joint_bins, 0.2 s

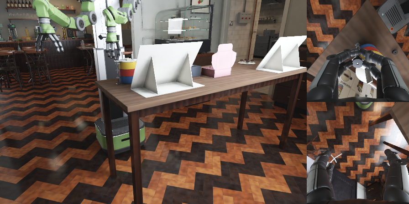R joints 46 3 59 53 115 154 21, 409 -535 1052, 0 0 -100, 67 74 0, 126, tips 18 -74 147, 18 74 147, -18 74 147, -18 -74 147. L joints -38 60 -7 40 142 114 136, 562 -182 997, 0 0 -100, -71 70 0, 0, tips 18 10 143, 18 -3 141, -18 -19 146, -18 19 146. Torso joints 836. Base. Camera 1823 -589 1160, -82 45 -34, 49 87 -2

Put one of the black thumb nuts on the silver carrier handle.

128 128 128 128 128 128 128 255 128 128 128 128 128 128 128 128 128 128 128 128 128 129 128 127 128 128 128 80 128 142 130 128 110 132 128 109 132 128 147 133 128 128 128 128
